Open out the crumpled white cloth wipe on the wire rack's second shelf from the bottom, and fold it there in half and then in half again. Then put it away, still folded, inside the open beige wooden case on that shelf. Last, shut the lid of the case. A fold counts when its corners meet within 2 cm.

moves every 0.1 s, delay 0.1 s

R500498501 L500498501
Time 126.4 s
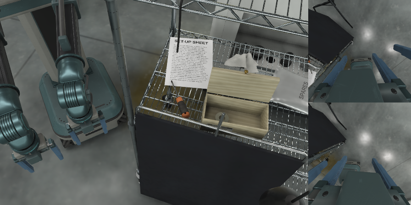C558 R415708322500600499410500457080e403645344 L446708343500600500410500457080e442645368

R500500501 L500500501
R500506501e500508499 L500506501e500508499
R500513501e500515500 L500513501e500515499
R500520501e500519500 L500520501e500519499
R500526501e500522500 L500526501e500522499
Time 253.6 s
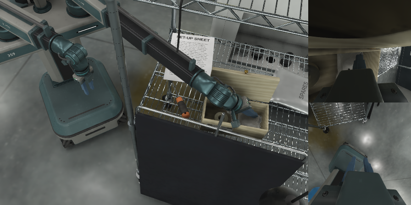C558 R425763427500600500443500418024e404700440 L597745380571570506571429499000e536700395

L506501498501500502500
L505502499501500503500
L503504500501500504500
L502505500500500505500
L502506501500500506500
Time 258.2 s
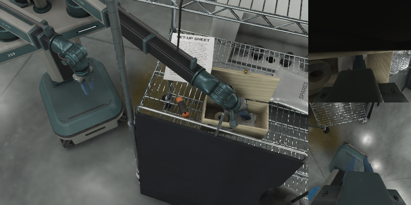C558 R425763427500600500443500418024e404700440 L592750381560580504580440499000e537700397

L496485502499501491500
L495485502499500491500
L497489501500500494500
hold
hold
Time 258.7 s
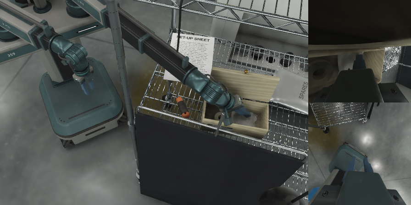C558 R425763427500600500443500418024e404700440 L591745382570571503571430499000e530700398

hold
L501505502500500505500
L503512502500500509500
L503512502500500509500
L500508501500500507500
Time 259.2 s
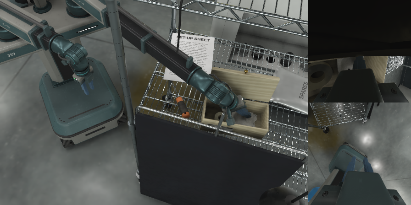C558 R425763427500600500443500418024e404700440 L592749382564577504577436498000e534700398

L499503500500500504500
L499500500
L497498501
L494498502
L493498502
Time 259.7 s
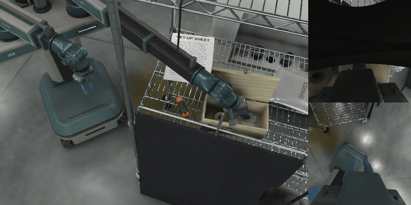C558 R425763427500600500443500418024e404700440 L591750382560580504580440498000e537700398

L494498502
L496498501
hold
L499493500500500496500
L501487500500500492500
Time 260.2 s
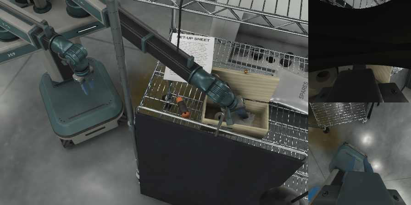C558 R425763427500600500443500418024e404700440 L590750383561579504579439498000e535700399

L506485499501500491500
L513486498503499492500
L520490498504498495500
L524495499504498499500
L520501501504498503500
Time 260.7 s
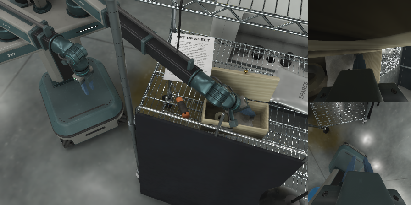C558 R425763427500600500443500418024e404700440 L597745382570571508571430497000e535700396

L513505502503499505500
L506506502501499506500
L502506502500499506500
L499504502500500505500
L499502501500500503500
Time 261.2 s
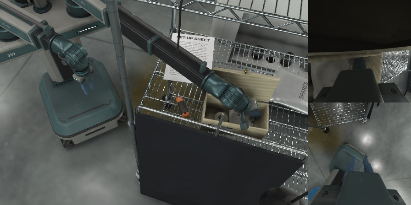C558 R425763427500600500443500418024e404700440 L602749382563577512578437496000e545700393

L499500500500500502500
L499499500
hold
hold
L498497501
L497497501
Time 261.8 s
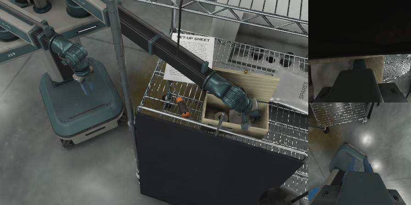C558 R425763427500600500443500418024e404700440 L602750382561579512579439496000e546700393

L496496501500500498500
L495494501
L495494501500500498500
L495495502500500498500
L496496502
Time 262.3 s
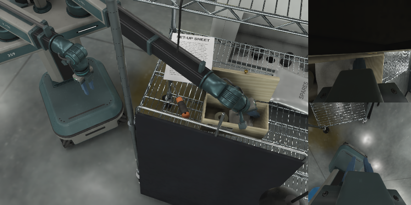C558 R425763427500600500443500418024e404700440 L600749383563577512578437496000e544700393

L497497502500500499500
L498497501
hold
hold
hold
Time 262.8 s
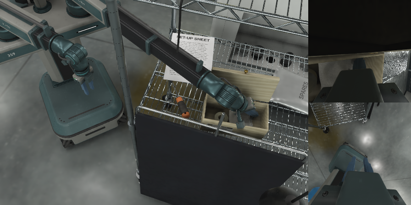C558 R425763427500600500443500418024e404700440 L599748383564576512577436495000e542700394

L497498501
L495499502500500501500
L495500502499500502500
L497501501499500502500
L498502501499500503500
L498502501500500503500
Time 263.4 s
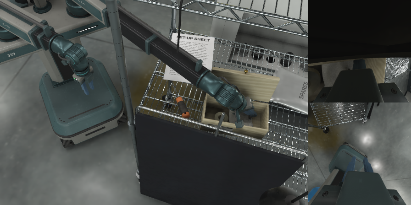C558 R425763427500600500443500418024e404700440 L598749384562577512578438496000e542700395

L498501501500500502500
L499500501
L499499501500500501500
hold
hold
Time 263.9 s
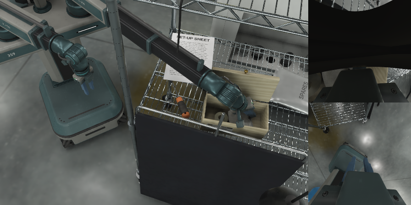C558 R425763427500600500443500418024e404700440 L598751384559580511581441496000e543700395

hold
L499498500
L499499500500500501500
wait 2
L499493500500500496500
L499488500500500492500
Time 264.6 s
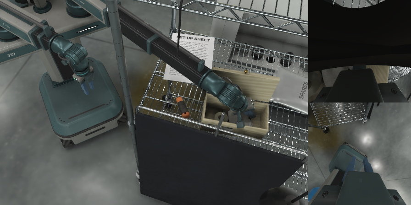C558 R425763427500600500443500418024e404700440 L598751384558581512581442496000e544700395

L496485498500501490500
L494484497499501490500
L488486496497502492500
L482490497495502494500
L483494499495502497500
